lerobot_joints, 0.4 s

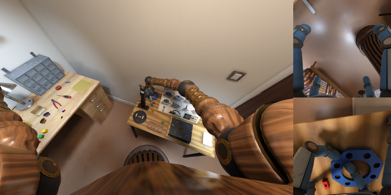R joints 17 59 -103 49 73 -61 120, 757 -118 1, 0 0 -100, 16 -99 0, 22, tips 0 -20 162, 136 0 165, 0 21 162, -136 0 165. L joints 40 89 94 130 -87 -89 -9, 0 674 421, 0 -1 -100, 95 -32 1, 195, tips 0 110 179, 110 0 179, 0 -110 179, -110 0 179. Torso joints 516. Base. Camera 106 -6 988, 54 -7 -84, -13 -99 0
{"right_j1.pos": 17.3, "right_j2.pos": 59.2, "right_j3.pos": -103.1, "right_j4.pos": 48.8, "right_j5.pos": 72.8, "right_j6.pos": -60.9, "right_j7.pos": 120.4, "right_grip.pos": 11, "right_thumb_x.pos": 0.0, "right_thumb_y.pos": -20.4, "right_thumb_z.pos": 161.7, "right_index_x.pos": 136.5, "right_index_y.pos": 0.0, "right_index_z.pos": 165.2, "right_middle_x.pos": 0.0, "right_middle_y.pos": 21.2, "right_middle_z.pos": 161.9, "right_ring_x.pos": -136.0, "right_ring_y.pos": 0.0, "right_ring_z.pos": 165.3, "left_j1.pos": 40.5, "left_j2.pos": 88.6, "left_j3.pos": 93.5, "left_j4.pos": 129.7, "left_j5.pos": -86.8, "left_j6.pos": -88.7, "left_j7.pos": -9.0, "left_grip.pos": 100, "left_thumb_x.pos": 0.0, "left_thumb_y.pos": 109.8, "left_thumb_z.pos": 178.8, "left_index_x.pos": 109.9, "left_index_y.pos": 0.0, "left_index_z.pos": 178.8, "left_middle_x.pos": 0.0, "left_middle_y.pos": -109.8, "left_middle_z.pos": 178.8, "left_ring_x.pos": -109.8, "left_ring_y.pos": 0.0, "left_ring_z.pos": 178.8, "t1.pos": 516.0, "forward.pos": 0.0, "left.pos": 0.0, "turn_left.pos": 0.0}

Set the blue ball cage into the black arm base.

{"right_j1.pos": 19.2, "right_j2.pos": 60.3, "right_j3.pos": -103.3, "right_j4.pos": 52.9, "right_j5.pos": 71.9, "right_j6.pos": -62.6, "right_j7.pos": 122.0, "right_grip.pos": 4, "right_thumb_x.pos": 0.0, "right_thumb_y.pos": -13.3, "right_thumb_z.pos": 157.1, "right_index_x.pos": 125.5, "right_index_y.pos": 0.0, "right_index_z.pos": 172.1, "right_middle_x.pos": 0.0, "right_middle_y.pos": 8.4, "right_middle_z.pos": 153.6, "right_ring_x.pos": -125.2, "right_ring_y.pos": 0.0, "right_ring_z.pos": 171.9, "left_j1.pos": 40.5, "left_j2.pos": 88.6, "left_j3.pos": 93.5, "left_j4.pos": 129.8, "left_j5.pos": -86.9, "left_j6.pos": -88.7, "left_j7.pos": -9.1, "left_grip.pos": 100, "left_thumb_x.pos": 0.0, "left_thumb_y.pos": 109.8, "left_thumb_z.pos": 178.8, "left_index_x.pos": 109.9, "left_index_y.pos": 0.0, "left_index_z.pos": 178.8, "left_middle_x.pos": 0.0, "left_middle_y.pos": -109.9, "left_middle_z.pos": 178.8, "left_ring_x.pos": -109.9, "left_ring_y.pos": 0.0, "left_ring_z.pos": 178.8, "t1.pos": 515.9, "forward.pos": 0.0, "left.pos": 0.0, "turn_left.pos": 0.0}
